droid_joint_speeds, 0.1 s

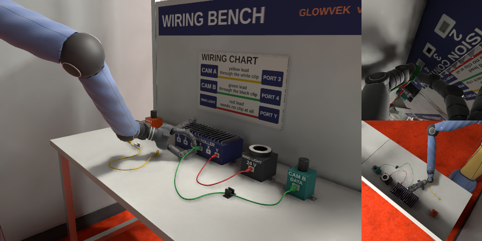R joints 60 49 -112 82 33 -66 64, 918 -552 55, 78 -54 -32, 53 30 79, 66, tips 0 -25 178, 15 127 155, -15 1 169. Torso joints 928. Base. Camera 87 -1428 518, 63 73 -28, 76 -65 1

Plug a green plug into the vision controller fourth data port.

[-0.01, -0.01, 0.03, -0.03, -0.03, 0.02, 0.01, 0.66, 0.000, 0.000, 0.000, 0.000, 0.000, 0.000, 0.000, 0.000, 0.000, 0.000, 0.000, 0.000, 0.00]
